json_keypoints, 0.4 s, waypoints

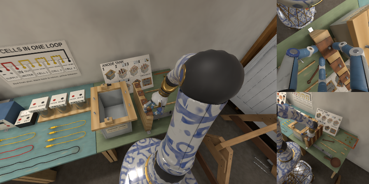R 350 -55 193, 1 36 -93, 87 47 18, 39, tips 0 -22 144, 31 18 146, -22 10 146. Base. Camera 16 127 773, 64 -19 -74, -29 -96 0
{"arm": {"points": [349.4, -98.0, 305.2, 324.7, -68.9, 187.7, 375.6, -41.5, 198.5], "thumb": [0.0, -22.0, 144.5], "index": [31.4, 17.6, 146.5], "middle": [-22.2, 9.8, 145.5]}, "base": [0.0, 0.0, 0.000]}

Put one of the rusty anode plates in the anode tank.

{"arm": {"points": [348.2, -97.3, 310.1, 330.4, -63.6, 194.3, 367.3, -43.9, 202.2], "thumb": [0.0, -6.4, 137.1], "index": [4.5, 2.5, 134.5], "middle": [3.0, -1.7, 131.4]}, "base": [0.1, 0.0, 0.000]}
